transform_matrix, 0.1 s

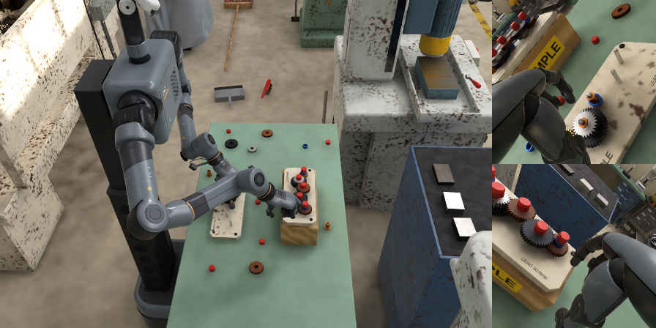R 510 -221 163, 0 0 -100, 99 12 0, 43, tips 17 6 120, 27 87 121, 6 44 75, -13 40 67. L 293 -33 59, 0 0 -100, -91 42 0, 30, tips 17 -15 108, 27 -78 109, 6 -44 67, -13 -41 60. Base. Camera 528 -1193 1358, -10 71 -70, 99 9 -5
right matrix: -0.120 0.993 -0.001 0.510 0.993 0.120 -0.002 -0.221 -0.002 -0.001 -1.000 0.163; gripper: 0.043; thumb: 0.017 0.006 0.120; index: 0.027 0.087 0.121; middle: 0.006 0.044 0.075; ring: -0.013 0.040 0.067
left matrix: -0.422 -0.907 0.000 0.293 -0.907 0.422 -0.003 -0.033 0.003 -0.001 -1.000 0.059; gripper: 0.030; thumb: 0.017 -0.015 0.108; index: 0.027 -0.078 0.109; middle: 0.006 -0.044 0.067; ring: -0.013 -0.041 0.060
base: 0.000 0.000 0.000

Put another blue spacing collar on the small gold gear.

right matrix: -0.120 0.993 -0.003 0.510 0.993 0.120 -0.002 -0.221 -0.002 -0.003 -1.000 0.163; thumb: 0.016 0.007 0.120; index: 0.027 0.086 0.121; ring: -0.013 0.040 0.066
left matrix: -0.401 -0.916 0.001 0.317 -0.916 0.401 -0.003 -0.005 0.002 -0.002 -1.000 0.086; thumb: 0.017 -0.014 0.108; index: 0.026 -0.078 0.109; middle: 0.006 -0.043 0.073; ring: -0.013 -0.040 0.065
